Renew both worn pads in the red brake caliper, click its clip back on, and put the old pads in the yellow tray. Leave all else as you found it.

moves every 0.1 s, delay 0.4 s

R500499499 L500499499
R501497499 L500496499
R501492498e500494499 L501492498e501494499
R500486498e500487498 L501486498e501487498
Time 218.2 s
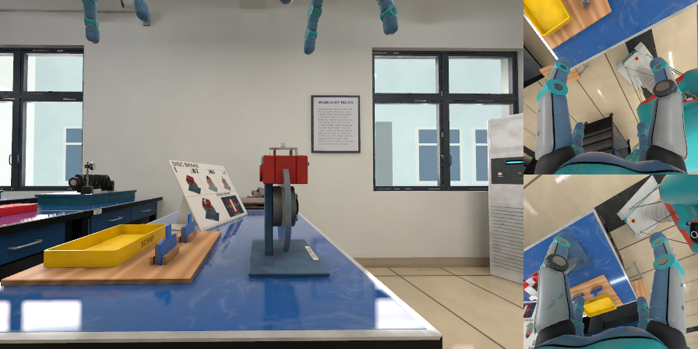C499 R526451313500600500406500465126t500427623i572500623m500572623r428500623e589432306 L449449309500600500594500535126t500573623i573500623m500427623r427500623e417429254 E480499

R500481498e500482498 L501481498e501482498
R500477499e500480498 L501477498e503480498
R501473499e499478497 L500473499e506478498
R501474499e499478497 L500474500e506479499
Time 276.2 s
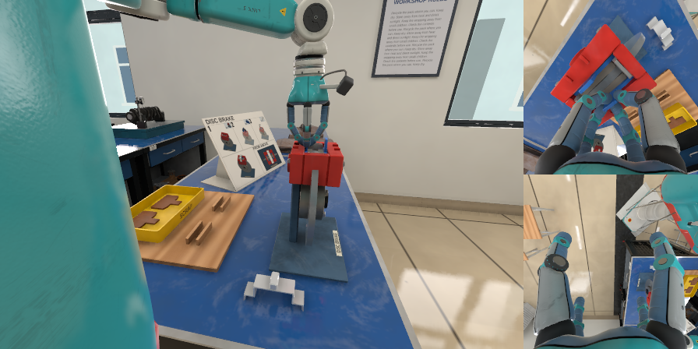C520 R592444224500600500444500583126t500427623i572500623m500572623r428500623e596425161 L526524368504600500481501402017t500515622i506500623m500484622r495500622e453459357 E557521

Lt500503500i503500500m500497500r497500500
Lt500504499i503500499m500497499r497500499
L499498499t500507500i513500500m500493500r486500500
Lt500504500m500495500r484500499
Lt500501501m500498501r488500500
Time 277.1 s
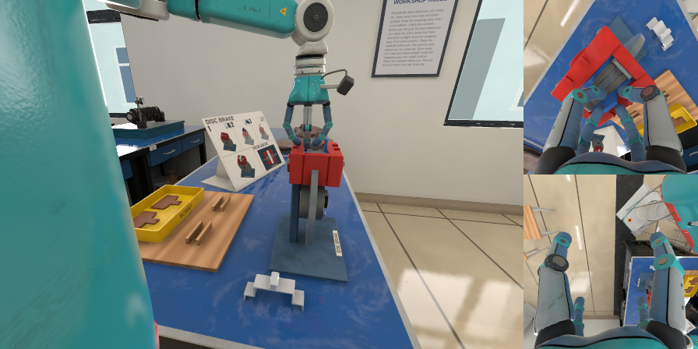C520 R592444224500600500444500583126t500427623i572500623m500572623r428500623e596425161 L526524368504600500481501402033t500523622i518500623m500476622r480500622e453459357 E557521

L486478472500500501500
L480495460i499500500
L476514453500500501500
L475526452500500502500e486500498
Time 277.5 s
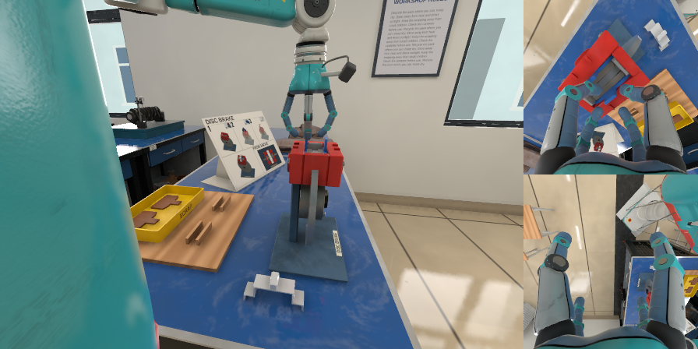C520 R592444224500600500444500583126t500427623i572500623m500572623r428500623e596425161 L525518366504600500481501402037t500525623i526500623m500475623r475500623e452457356 E557521

L476531455e492502499
L481535460499500501500
L484541465499500501500
L488547472500500501500
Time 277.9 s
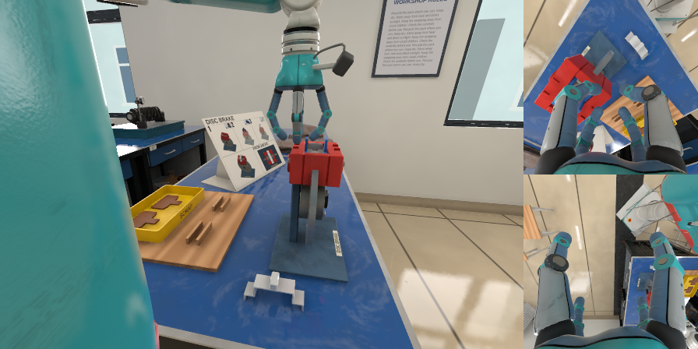C520 R592444224500600500444500583126t500427623i572500623m500572623r428500623e596425161 L515521346502600501481501402038t500526623i526500623m500475623r475500623e443455354 E557521

L491551479
L494552486
L495549492e515525504
L497538496
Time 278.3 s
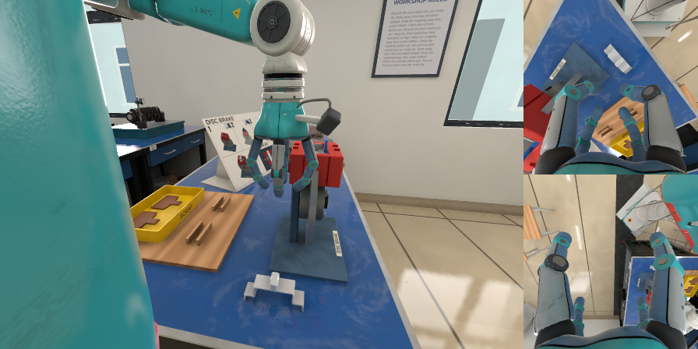C520 R592444224500600500444500583126t500427623i572500623m500572623r428500623e596425161 L509540330501600501481501402038t500526623i526500623m500475623r475500623e445461356 E557521

L500523498500500500500
L500510499
hold
hold
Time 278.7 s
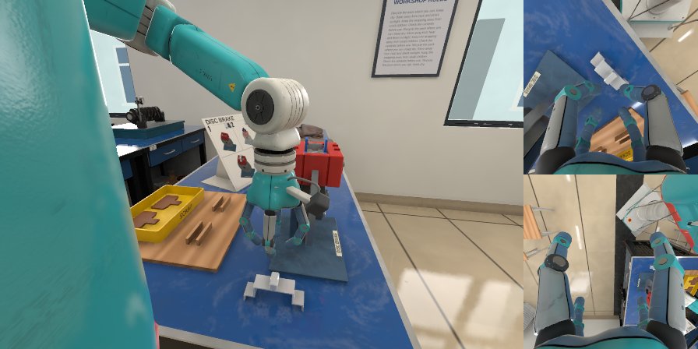C520 R592444224500600500444500583126t500427623i572500623m500572623r428500623e596425161 L507561326501600500481500402038t500526623i526500623m500475623r475500623e452472358 E557521

L500498499
hold
hold
hold
L500508499
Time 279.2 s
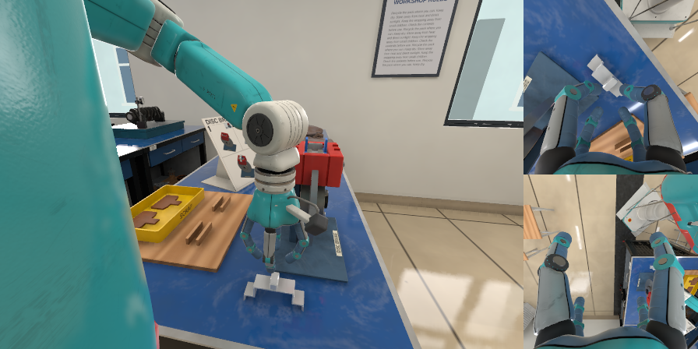C520 R592444224500600500444500583126t500427623i572500623m500572623r428500623e596425161 L507564326500600500481500402038t500526623i526500623m500475623r475500623e453474358 E557521

L500517498
L500521499
L500520500499500501500t500495500i496500500m500504500r504500500
L500516499t500494500i495500500m500505500
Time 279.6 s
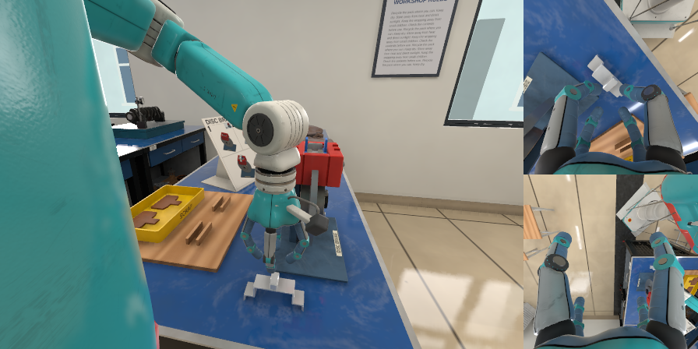C520 R592444224500600500444500583126t500427623i572500623m500572623r428500623e596425161 L507566326500600500481500402038t500526623i526500623m500475623r475500623e454475358 E557521

L500512499t500494500m500505500r505500500
L500506500t500494500i495500500m500505500r505500500
Lt500496500i495500500m500500499r505500500
Lt500500499i495500500m500499499r505500500
